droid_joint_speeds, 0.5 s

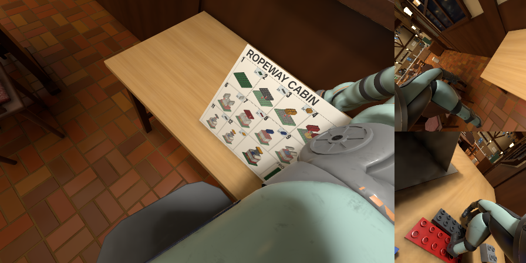R joints 37 105 -102 88 39 38 27, 273 -603 708, 0 0 -100, 96 28 0, 27, tips 13 12 90, 13 66 91, 5 36 62. L joints 149 49 -94 100 130 -94 109, 468 3 1179, 0 0 -100, -100 0 0, 81, tips 13 10 103, 18 -89 104, 3 -90 105. Torso joints 183. Base. Head -30 55. Camera 155 -38 1278, 32 -29 -90, -49 -87 10

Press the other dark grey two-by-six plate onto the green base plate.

[0.02, -0.05, 0.02, -0.03, 0.00, -0.05, 0.04, 0.66, 0.000, 0.000, 0.000, 0.000, 0.000, 0.000, 0.000, 0.000, 0.000, 0.00, 0.00, 0.00, 0.00, 0.00, 0.00, 0.00, 0.00, 0.000, 0.000, 0.000, 0.000, 0.000, 0.000, 0.000, 0.000, 0.000, 0.000, 0.000, 0.000, 0.000, 0.00, 0.00]
